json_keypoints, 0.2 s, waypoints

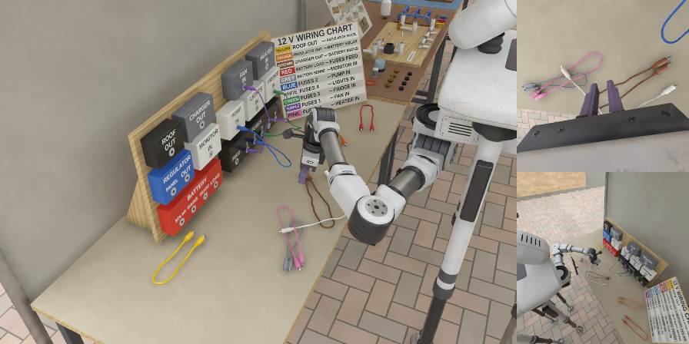R 596 99 135, 23 7 -97, 33 -95 1, 16. Base. Camera 145 1166 1051, 39 -69 -61, -88 -46 -4
{"arm": {"points": [567.8, 90.3, 251.5, 589.8, 116.5, 135.0, 601.6, 82.1, 135.2]}, "base": [0.0, 0.0, 0.000]}

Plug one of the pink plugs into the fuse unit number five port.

{"arm": {"points": [563.5, 108.6, 249.7, 582.6, 138.5, 133.6, 599.3, 106.1, 133.7]}}
